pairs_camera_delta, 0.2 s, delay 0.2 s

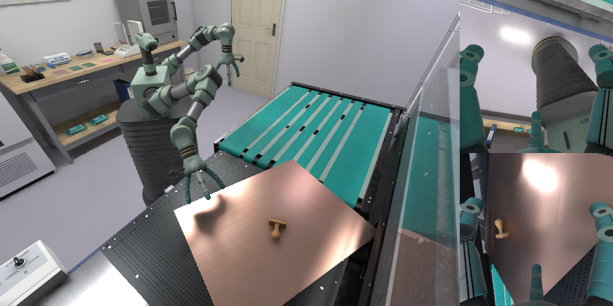R -87 151 796, 39 92 -3, -17 11 98, 142, tips 0 -82 147, 68 46 147, -71 41 147. L -14 -443 1283, 1 77 64, 15 63 -76, 142, tips 0 82 147, 71 -41 147, -71 -41 147. Camera 717, -1 -77 -64

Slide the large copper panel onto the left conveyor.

R: position x=+105 y=-30 z=+33 rotation rx=-5.4 ry=-8.0 rz=-1.6 thumb thumb_x=+0 thumb_y=+0 thumb_z=+0 index index_x=+3 index_y=-5 index_z=+0 middle middle_x=+0 middle_y=+0 middle_z=+0 | L: position x=+0 y=+1 z=-1 rotation rx=+0.1 ry=+0.0 rz=+0.0
